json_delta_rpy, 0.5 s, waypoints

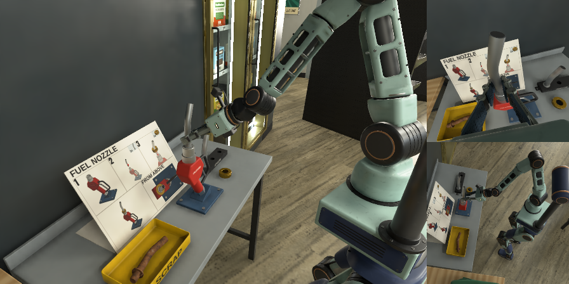R 520 270 307, 75 32 -58, 40 -91 1, 19. Camera -152 719 720, 68 -56 -47, -64 -77 0

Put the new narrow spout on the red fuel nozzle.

{"arm": {"rotation": {"roll": 0.7, "pitch": -0.6, "yaw": -0.1}, "grip": 0.35}}
